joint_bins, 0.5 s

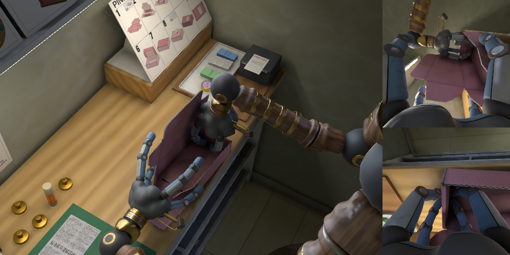R joints -62 6 46 106 -11 -105 -31, 568 -101 821, 12 -8 -99, 72 69 3, 26, tips 0 -19 179, 22 1 176, 0 27 178, -27 0 179. L joints 73 31 -95 73 131 -79 -63, 574 106 924, 1 -100 9, -70 -7 -71, 195, tips 0 108 178, 106 0 179, 0 -108 179, -111 -1 178. Torso joints 459. Base. Camera 171 737 1983, 32 -56 -77, -85 -53 4

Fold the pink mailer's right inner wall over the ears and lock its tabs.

128 128 128 128 128 128 128 0 128 141 119 107 128 116 128 107 116 149 128 116 128 128 128 128 128 128 128 254 128 128 128 128 128 128 128 128 128 128 128 128 128 128 128 128
